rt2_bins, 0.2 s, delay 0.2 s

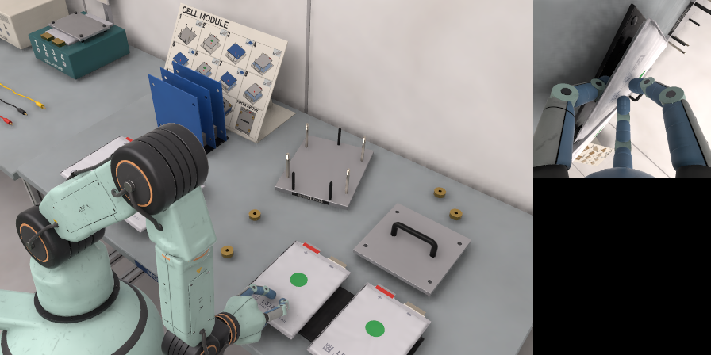R 1 -393 41, 76 -45 -48, 41 -24 88, 21, tips 0 -21 147, 14 10 148, -14 10 148. Base. Camera -670 -507 991, 74 13 -66, 16 -99 -2

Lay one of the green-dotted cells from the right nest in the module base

0 128 129 133 117 111 128 255 128 128 128 126 127 128 129 126 128 128 128 128
